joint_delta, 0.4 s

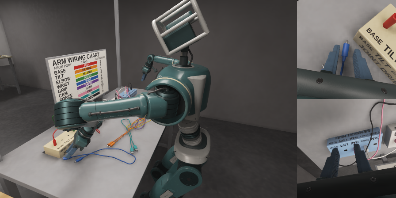R joints 63 88 -57 84 90 -76 -4, 446 -581 193, 34 0 -94, 0 100 0, 30. L joints 94 42 -128 110 39 -75 -55, 500 285 34, 51 40 -76, 61 -79 -1, 28. Torso joints 405. Base. Camera -63 753 598, 30 -87 -39, -94 -33 3

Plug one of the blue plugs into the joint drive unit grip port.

L454510532475471507479500 B500500500
